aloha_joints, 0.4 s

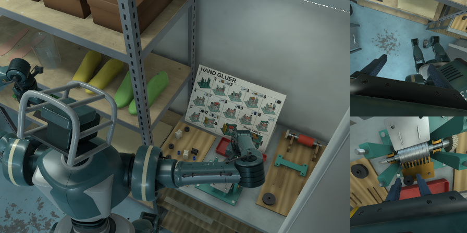R joints 8 106 -42 106 -82 55 29, 297 -527 90, -1 -1 -100, 39 92 -1, 40. L joints 130 60 -75 128 -40 112 -118, 229 221 432, 0 0 -100, -34 -94 0, 110. Torso joints 382. Base. Camera -501 -402 1421, 61 10 -79, 14 -99 -2
[2.273, 1.048, -1.308, 2.238, -0.692, 1.963, -2.062, 1.00, 0.141, 1.855, -0.736, 1.847, -1.431, 0.953, 0.504, 0.36, 0.382, 0.000, 0.000, 0.000]

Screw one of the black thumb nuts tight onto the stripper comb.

[2.273, 1.048, -1.308, 2.238, -0.692, 1.963, -2.062, 1.00, 0.141, 1.855, -0.736, 1.847, -1.431, 0.953, 0.505, 0.30, 0.382, 0.000, 0.000, 0.000]
